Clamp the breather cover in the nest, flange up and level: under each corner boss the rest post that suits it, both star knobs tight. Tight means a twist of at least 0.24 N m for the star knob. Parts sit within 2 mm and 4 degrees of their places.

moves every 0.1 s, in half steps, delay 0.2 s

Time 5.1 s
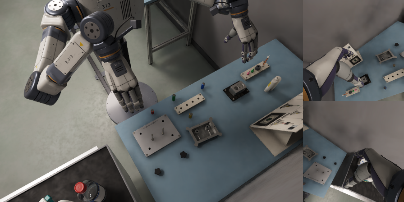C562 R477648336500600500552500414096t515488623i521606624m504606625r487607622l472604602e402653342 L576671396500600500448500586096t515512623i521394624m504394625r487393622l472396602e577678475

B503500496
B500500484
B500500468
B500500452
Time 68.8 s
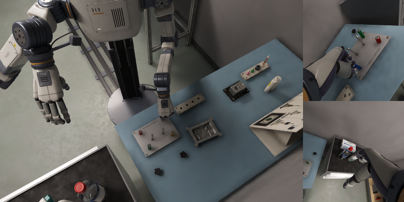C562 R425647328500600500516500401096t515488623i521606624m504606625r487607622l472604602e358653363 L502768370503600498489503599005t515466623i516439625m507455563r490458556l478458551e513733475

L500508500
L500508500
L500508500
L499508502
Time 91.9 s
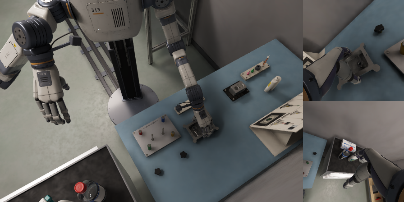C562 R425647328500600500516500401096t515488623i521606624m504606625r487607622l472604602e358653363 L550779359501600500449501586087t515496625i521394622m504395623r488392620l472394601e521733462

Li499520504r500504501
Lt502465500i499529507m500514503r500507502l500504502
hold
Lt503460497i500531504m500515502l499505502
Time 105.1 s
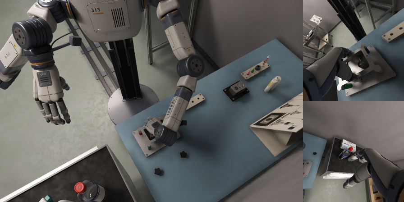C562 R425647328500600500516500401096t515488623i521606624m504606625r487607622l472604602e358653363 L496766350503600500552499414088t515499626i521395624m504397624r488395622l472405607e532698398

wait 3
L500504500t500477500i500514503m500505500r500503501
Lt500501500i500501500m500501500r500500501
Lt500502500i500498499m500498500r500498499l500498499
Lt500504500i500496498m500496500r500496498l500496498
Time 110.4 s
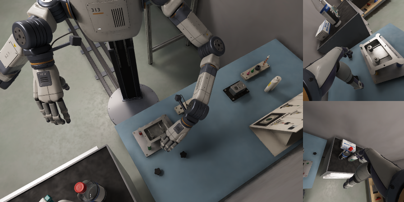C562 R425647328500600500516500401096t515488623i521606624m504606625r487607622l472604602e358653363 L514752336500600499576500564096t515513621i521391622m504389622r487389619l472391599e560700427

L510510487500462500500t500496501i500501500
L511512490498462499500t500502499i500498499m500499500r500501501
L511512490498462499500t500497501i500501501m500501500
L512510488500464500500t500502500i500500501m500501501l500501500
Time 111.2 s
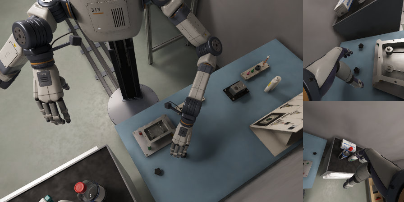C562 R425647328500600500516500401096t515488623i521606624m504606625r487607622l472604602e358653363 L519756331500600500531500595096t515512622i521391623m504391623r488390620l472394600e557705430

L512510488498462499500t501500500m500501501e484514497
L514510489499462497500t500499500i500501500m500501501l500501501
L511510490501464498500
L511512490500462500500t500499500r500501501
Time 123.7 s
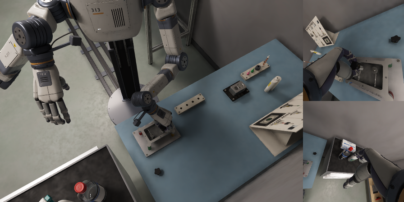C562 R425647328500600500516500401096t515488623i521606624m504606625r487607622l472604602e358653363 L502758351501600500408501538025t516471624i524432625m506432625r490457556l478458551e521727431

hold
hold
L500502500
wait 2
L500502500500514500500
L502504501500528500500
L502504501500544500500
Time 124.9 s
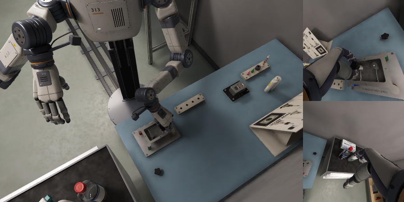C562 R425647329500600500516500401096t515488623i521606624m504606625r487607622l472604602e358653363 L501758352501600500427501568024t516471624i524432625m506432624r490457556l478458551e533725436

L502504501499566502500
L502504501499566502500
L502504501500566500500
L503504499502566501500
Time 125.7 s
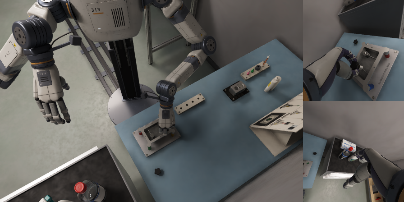C562 R425647329500600500516500401096t515488623i521606624m504606625r487607622l472604602e358653363 L502758352501600500513500599024t516471624i524433625m506432624r490457556l478458551e558709441

L501504498501564503500
L503504499500566500500t500479493m500509497
L501504498500566500500
L501504498502566501500
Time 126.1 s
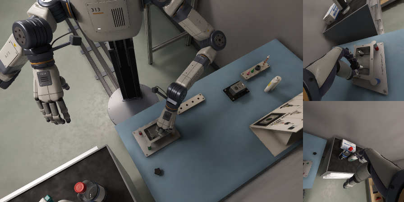C562 R425647329500600500516500401096t515488623i521606624m504606625r487607622l472604602e358653363 L502758352501600499556500583024t516472624i524433625m506432624r490457556l478458551e565699436

L501504498502566501500
L501506498502564501500
L501506498500564500500
L500504500500566500500
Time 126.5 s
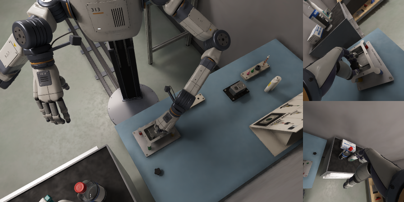C562 R425647329500600500516500401096t515488623i521606624m504606625r487607622l472604602e358653363 L502758352501600500587500549024t516471624i524433625m506432624r490457556l478458551e564696429

L501504498502566501500
L501504498502568501500
L499504497502566501500
L498504499501566498500
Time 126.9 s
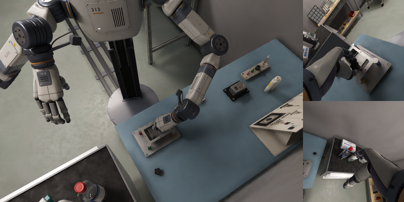C562 R425647329500600500516500401096t515488623i521606624m504606625r487607622l472604602e358653363 L503758352500600499600500504024t516471624i524433625m506432624r490457556l478458551e559696420

L498504499501566498500
L498504499501566498500
L499504497503566499500
L498506499503566499500
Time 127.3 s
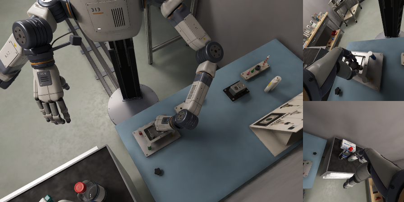C562 R425647329500600500516500401096t515488623i521606624m504606625r487607622l472604602e358653363 L503758351500600499591500458024t516471624i524433625m506432624r490457556l478458551e551695410

L498504499500564500500
L498504499500554500500e466486463
L498504499501540498500
L498504499501522498500
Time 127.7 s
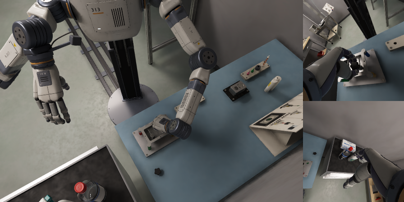C562 R425647329500600500516500401096t515488623i521606624m504606625r487607622l472604602e358653363 L503758351500600499563500422024t516471624i524433625m506432624r490457556l478458551e544692401

hold
hold
Lt500484495i498507498m500506498
L498502499t500495499i499502500m500502500
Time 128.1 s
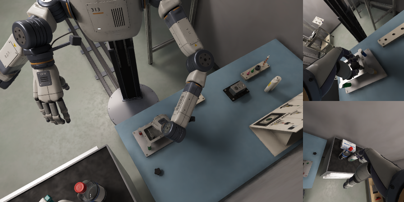C562 R425647329500600500516500401096t515488623i521606624m504606625r487607622l472604602e358653363 L503758351500600500552500415024t516471624i524433625m506432624r490457556l478458551e542692399

Lt500501500i500499500m500499500
L498502499500498500500t500503500i501497500m500497500
L500502500500482500500t500505500i500495500m500495500
L500500500500460500500t499514500i500488500m500488500r500502504l501502503
L502500501500436500500t499512500i500491500m500492500r500501504l500501503
L501500503500416500500t499508500i500495500m500495500r500502507l501502505
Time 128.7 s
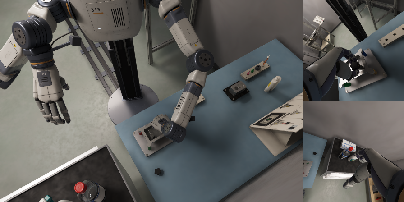C562 R425647328500600500516500401096t515488623i521606624m504606625r487607622l472604602e358653363 L502758351500600500560500420033t516476624i524428625m506428625r490457556l478458551e544693402

L503500503499408502500t500502500m500499501l500501504e561512568
L501498503499406502500r500500504l500500502
L502500501497404501500r500500502l500500502
L500500500497406501500r500500502l501501502
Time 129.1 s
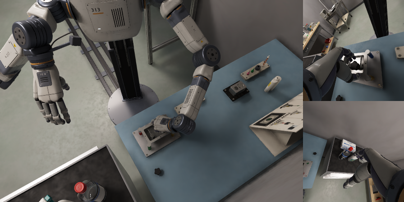C562 R425647328500600500516500401096t515488623i521606624m504606625r487607622l472604602e358653363 L503758351501600500595499467051t515486624i524421625m506420625r490460563l478461557e555695415

L499500502499406502500r500500502l501501503
L499500502500406500500r500500502
L497500501497406501500e517520565
L497498501497410501500e494546566
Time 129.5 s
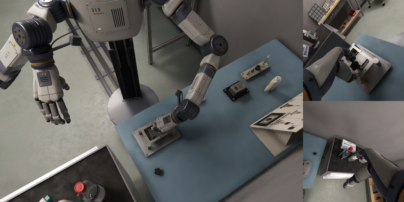C562 R425647328500600500516500401096t515488623i521606624m504606625r487607622l472604602e358653363 L503758352501600500594499534050t515486624i524421625m506420626r490459565l479461559e564696429

L497500503498408499500
L497500501498408499500
L498500499498406499500
L499500497498406499500
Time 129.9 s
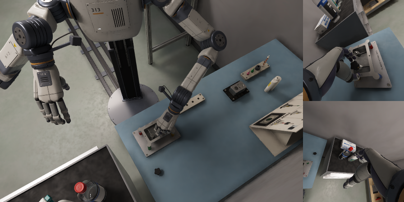C562 R425647329500600500516500401096t515488623i521606624m504606625r487607622l472604602e358653363 L502758352501600500552499585050t515486624i524421625m506420626r490459566l479461560e561706440

L499500497498406499500
L498500499499404497500
L498500499501404498500
L498502499501404498500
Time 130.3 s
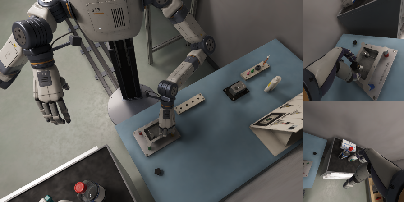C562 R425647328500600500516500401096t515488623i521606624m504606625r487607622l472604602e358653363 L502758352499600499487501599050t515486624i524421625m506420626r490459566l479461560e547719443

L498502499501404498500
L498500499502406496500t500496500i500504500m500504500
L498500499502422496500t500494499i499502500m500503499r500500499
L497500501503442499500t500497500i500503500m500504500r500501500e441506466
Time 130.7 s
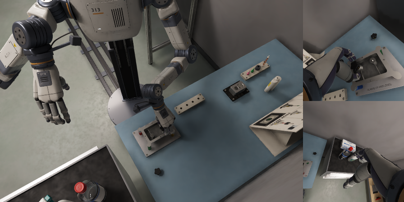C562 R425647328500600500516500401096t515488623i521606624m504606625r487607622l472604602e358653363 L502758351499600499427500568050t515486624i524421625m506420626r490459566l479461560e525729438

L499500502503468499500t500494499i499503500m500503499r500500499l500500499
L500500500t500500501i500501500m500501500r500500501l500499500
Lt500493499i500503500m500503499r500500499l500500499
Lt500498500i500504500m500504500r500500501l500500501
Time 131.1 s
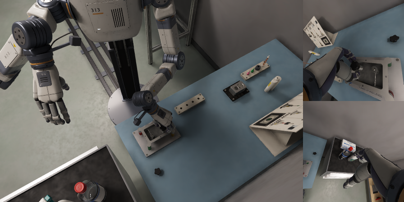C562 R425647328500600500516500401096t515488623i521606624m504606625r487607622l472604602e358653363 L502758351500600500408500538040t515480624i523425625m506425625r490460566l479461559e517729433

Lt500496500i500502500m500502500r500500499l500501500
Lt500500501i500502501m500502501r500500501
Lt500494500i500502500m500502500r500500499l500500499
Lt500498500i500503500m500503500r500500501l500499500
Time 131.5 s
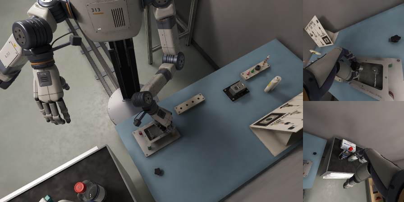C562 R425647328500600500516500401096t515488623i521606624m504606625r487607622l472604602e358653363 L502758351501600500408500539034t515476624i523428625m506428625r490460566l479461560e517729433

Lt500496500i500506500m500505500
Lt500501500
Li500501500m500499500
Lt500492498i500503499m500502499r500500499l500500499
Lt501483495i499507497m500507497r500500497l500500497
Lt501483496i499508498l501500497
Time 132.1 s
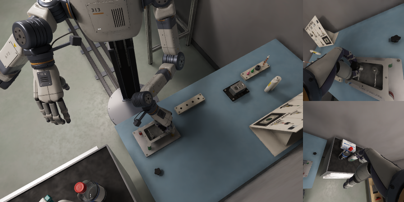C562 R425647328500600500516500401096t515488623i521606624m504606625r487607622l472604602e358653363 L502758351501600500408500539028t515474624i524432626m506431625r490460566l479461559e517729433

Li499508498r500500497
Lm500507498r500500497l501499498
Li499509498m500508498l500500498
Lt502485496r500500497l500500498
Lt502484495r500500497l500500498
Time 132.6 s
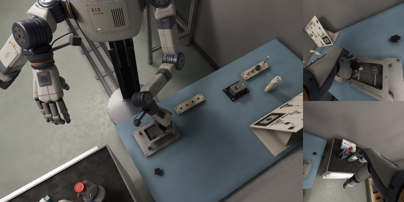C562 R425647328500600500516500401096t515488623i521606624m504606625r487607622l472604602e358653363 L502758351501600500408500539025t515472624i524432625m506432625r490460562l479460556e517729433

Ll500499498
L500500500500502500500t502483495m500508497r500499497l500499498
L500500500500514500500i498509497l500499498
L500500500500530500500t502482495i498510497m499509497r500499498
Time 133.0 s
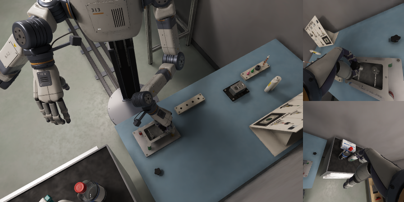C562 R425647328500600500516500401096t515488623i521606624m504606625r487607622l472604602e358653363 L502758351501600500408500539025t515472624i524433625m506432625r490460559l479460553e517729433

L500500500500552500500r500499498l500499499
L500500500500570500500t501481494
L502500501500578500500e588476534
L502500501499578502500t501479493i499511497m500509496r500498499
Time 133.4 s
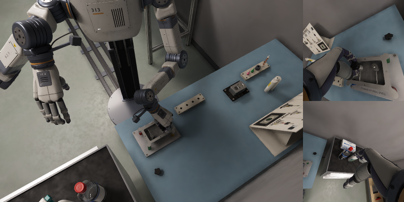C562 R425647328500600500516500401096t515488623i521606624m504606625r487607622l472604602e358653363 L502758351501600500422501563025t516472624i523433625m505433625r490458557l478458551e527728438

L500500500499580502500
L500500500500580500500
L500500500500580500500
L500500500499578502500
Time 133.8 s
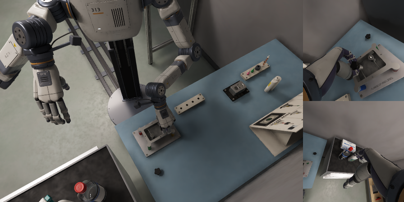C562 R425647328500600500516500401096t515488623i521606624m504606625r487607622l472604602e358653363 L502758352501600500469500595024t516472624i524433625m505433625r490457556l478458551e544721443

L501500498501578503500
L501500498502580501500
L501500498500580500500
L500502500499580502500
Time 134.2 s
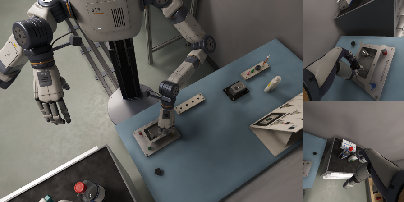C562 R426647329500600500516500401096t515488623i521606624m504606625r487607622l472604602e358653363 L502758352501600500526500596024t516472624i524433625m505433624r490457556l478458551e558709442

L501502498501578503500
L501502498502578501500
L501502498500580500500
L500502500500580500500t499480493
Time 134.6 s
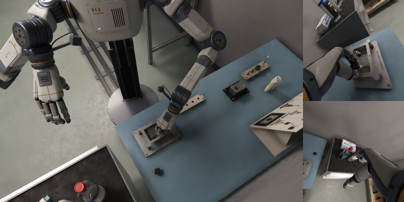C562 R425647329500600500516500401096t515488623i521606624m504606625r487607622l472604602e358653363 L502759352501600500575500567024t516472624i524433625m505433624r490457556l478458551e564700434

L500502500502580501500
L499502497503582499500
L499500497503582499500
L498500499503582499500
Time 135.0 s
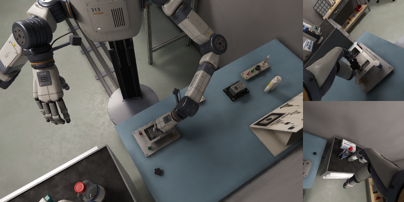C562 R425647329500600500516500401096t515488623i521606624m504606625r487607622l472604602e358653363 L503759351500600499599500515024t516472624i524433625m505433624r490457556l478458551e559698423

L498502499501580498500
L498502499501580498500
L498500499501582498500
L498500499503580499500
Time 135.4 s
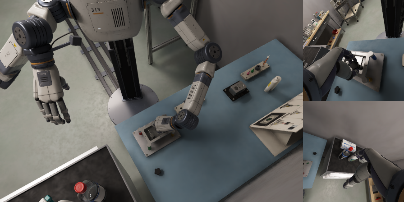C562 R425647328500600500516500401096t515488623i521606624m504606625r487607622l472604602e358653363 L503759351500600499591500458024t516472624i524433625m505433624r490457556l478458551e550697410

L498500499503566499500
L498500499501548498500
L500500500501528498500
hold
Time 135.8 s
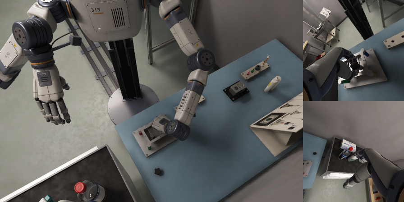C562 R425647328500600500516500401096t515488623i521606624m504606625r487607622l472604602e358653363 L502759351499600500559500419024t516472624i524433625m505433624r490457556l478458551e542694401

hold
Lt499484496i498509498m501507498
L500498500t500494498i499503499m500503499
Lt500501500i500499500m500499500
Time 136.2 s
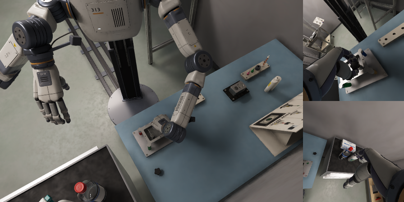C562 R425647328500600500516500401096t515488623i521606624m504606625r487607622l472604602e358653363 L502759351500600500552500415025t515472624i524432625m506433624r490457556l478458551e541694400

L500498500500498500500t500503500i500497500m499497500
L500498500500482500500t500504500i500495500m500495500e514498508
L500498500500462500500t500513500i500489500m500488500r500501502l500500502
L501500503500436500500t500511500i500491500m501491500r500502506l500502505
L501502503500416500500r500502504l500501503
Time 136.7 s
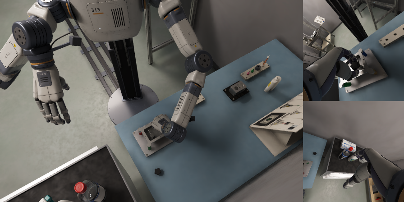C562 R425647328500600500516500401096t515488623i521606624m504606625r487607622l472604602e358653363 L503758351500600500560500420033t515476624i524428625m505428625r490457556l478458551e543694402

L503502503500406500500i500499500r500502507l501502505
L501500503498406499500m500500501l501501504e558512575
L501500503497404501500t500500501r500501505
L499500502499406502500
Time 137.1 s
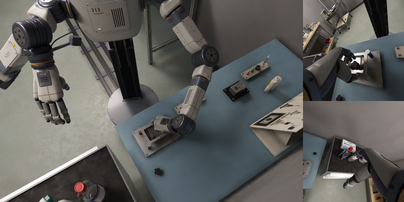C562 R425647328500600500516500401096t515488623i521606624m504606625r487607622l472604602e358653363 L503758351501600500595499468050t515485624i524421625m506421625r490460562l479460556e554698415

L499500502499406502500l500500501
L499500502497406501500
L499500502497406501500
L497500503499410502500e500530557
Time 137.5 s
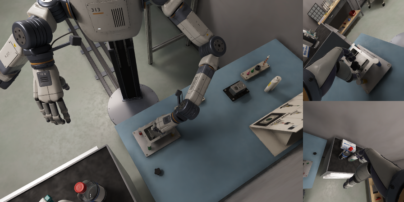C562 R425647328500600500516500401096t515488623i521606624m504606625r487607622l472604602e358653363 L503758351501600500594499535050t515485625i524421625m506421626r490460566l479461559e563699430

L497502503500410500500
L495502502498408499500
L498500499498406499500
L498500499498404499500
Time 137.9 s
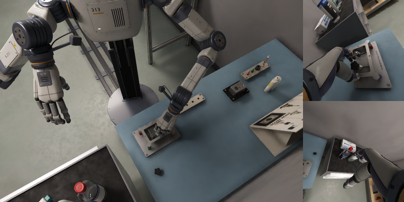C562 R425647328500600500516500401096t515488623i521606624m504606625r487607622l472604602e358653363 L502758352500600501553499585050t515485625i524421625m506421626r490460566l479461559e561706440

L499500497499404497500
L498500499499404497500
L498500499499406497500
L498502499501404498500
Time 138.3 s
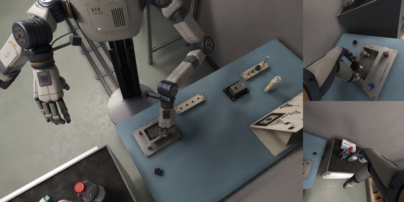C562 R425647329500600500516500401096t515488623i521606624m504606625r487607622l472604602e358653363 L502758352500600500487500599050t515485625i524421625m506421626r490460566l479461559e546720443

L498502499501406498500
L497502501501406498500t500496500i500504500m500504500
L497500501502422496500t500495499i500503500m500503499
L498500499503442497500t500497500i500503500m500503500e440506464
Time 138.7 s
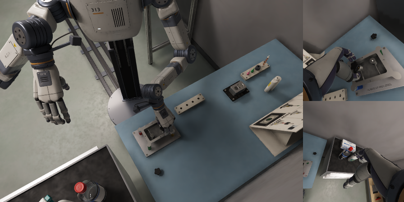C562 R425647328500600500516500401096t515488623i521606624m504606625r487607622l472604602e358653363 L502758351499600499427500569050t515485625i524421625m506421626r490460566l479461559e524729438

L498500499503468499500t500493499i499504500m500504499r500500499
L500500500501488498500t500501500i500501500m501500500r499500500
Lt500501500m501500500
L499500502500500500500t500499500i500503500m500503500r500500501
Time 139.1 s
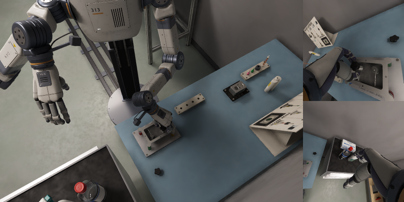C562 R425647328500600500516500401096t515488623i521606624m504606625r487607622l472604602e358653363 L501758351500600500408500539039t515479624i523426625m506426625r490460566l479461559e516730433

Lt500495500i500503500m500503500r500499500
Lt500497500i500503500
Lt500494499i500503499m500503499r500500499
Lt500498500i500503500m500503500r500501500
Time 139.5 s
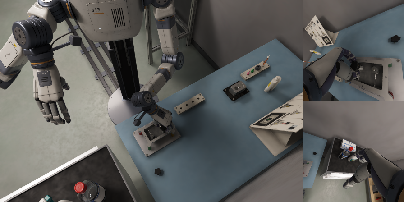C562 R425647328500600500516500401096t515488623i521606624m504606625r487607622l472604602e358653363 L501758351501600500408501538035t515478624i524428625m506428625r490460566l479461559e516730434

Lt500497500i500504500m500504500
Lt500498501m500503501
Lt500497500i500499500m500499500
Lt500496500r500499500
Lt500494498i499504499m500504499
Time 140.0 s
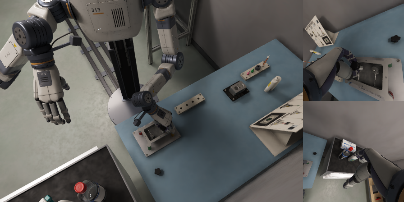C562 R425647328500600500516500401096t515488623i521606624m504606625r487607622l472604602e358653363 L501758351501600500408501539029t515473624i524430625m506430625r490460566l479461559e516730433

Lt501486496i499510498m500509498r500500497l500500497
Lt502479493i499513497m499513496r500500497
Lm499511496r500500497l501500497
Lt502479493m499511496r500500497l501499498
Li498511497l501499498
L500500500500502500500r500500497l500500498
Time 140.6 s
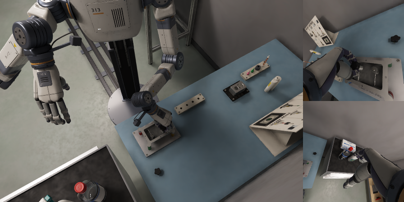C562 R425647328500600500516500401096t515488623i521606624m504606625r487607622l472604602e358653363 L501758351501600500408501539024t516471624i524432625m506432625r490460562l479460556e516730433

L500500500500514500500r500500497l500500498
L500500500500532500500
L502500501500552500500t501479493r500499497l500499498
L502500501500568500500e576486530
L502500501500578500500
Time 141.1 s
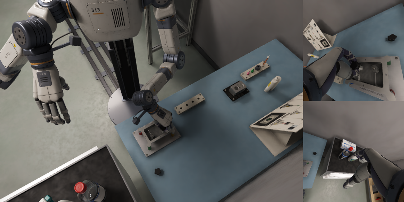C562 R425647328500600500516500401096t515488623i521606624m504606625r487607622l472604602e358653363 L501758351501600500415501552024t516471624i523432625m505432625r490460559l479460553e522729437

L503500499500580500500r500499499l500499499
L503500499502580501500
L503500499502580501500
L503500499499580502500r499499499l500500499e585448510
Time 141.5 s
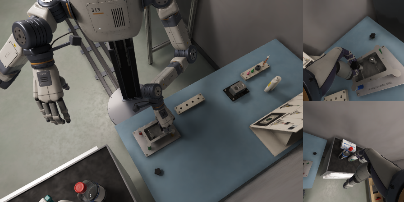C562 R425647329500600500516500401096t515488623i521606624m504606625r487607622l472604602e358653363 L502758352501600500455501589024t516472624i523432625m505433625r490459557l478459552e539724442

L503500499499580502500
L503502499499580502500
L501502498500580500500
L501502498500580500500
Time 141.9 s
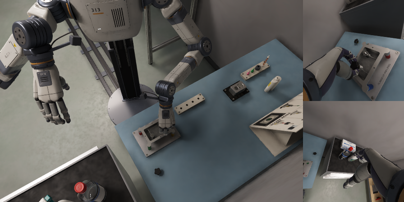C562 R425647329500600500516500401096t515488623i521606624m504606625r487607622l472604602e358653363 L502758352501600500512500599024t516472624i524432625m505433625r490458556l478458551e555713443

L501502498502580501500
L501500498501580503500
L502500496501580503500
L501502498502578501500
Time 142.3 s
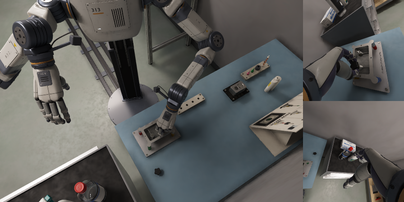C562 R425647329500600500516500401096t515488623i521606624m504606625r487607622l472604602e358653363 L502758352501600500565499576024t516472624i524433625m505433625r489458556l478458551e563702436

L499502497500580500500t500479493m501509497r500499500
L499500497500580500500
L499500497500580500500
L499502497502582501500
